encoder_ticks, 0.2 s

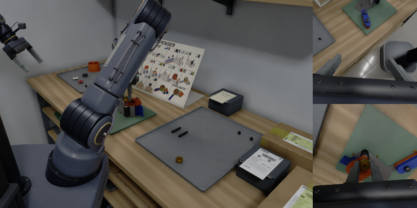R joints 26 30 34 101 -42 62 -141, 459 -247 108, 0 0 -100, 20 98 0, 24. L joints 17 34 22 73 3 76 -91, 538 172 225, -2 -57 -82, -100 4 0, 110. Torso joints 480. Base. Camera -522 -411 607, 88 3 -47, 3 -100 0
2349,2392,2433,3202,1567,2752,441,24,2246,2432,2301,2883,2081,2908,1011,110,480,0,0,2048

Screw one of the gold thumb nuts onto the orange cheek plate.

2349,2396,2430,3205,1563,2746,444,12,2246,2432,2301,2883,2081,2908,1011,110,480,0,0,2048
